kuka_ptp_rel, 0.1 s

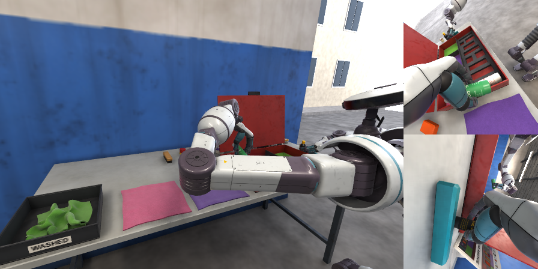R joints 109 87 -85 107 159 -44 -160, 699 -388 874, 82 38 -42, -42 91 0, 30, tips 21 31 153, 30 81 155, 6 81 154. L joints 121 70 -65 118 116 -86 -34, 574 272 991, -4 14 -99, -7 99 15, 36, tips 21 -27 153, 30 -84 155, 6 -84 154. Torso joints 282. Base. Camera -202 868 1361, 87 -40 -28, -41 -91 2

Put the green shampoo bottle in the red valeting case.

R: PTP_REL {A1 -0.13, A2 -0.05, A3 -0.10, A4 -0.03, A5 0.07, A6 0.08, A7 -0.19}
R: GRIP(15.1)
L: PTP_REL {A1 -0.60, A2 -1.61, A3 -0.55, A4 0.27, A5 1.04, A6 0.01, A7 2.29}
L: GRIP(21.7)
SET_torso({t1 1.7})
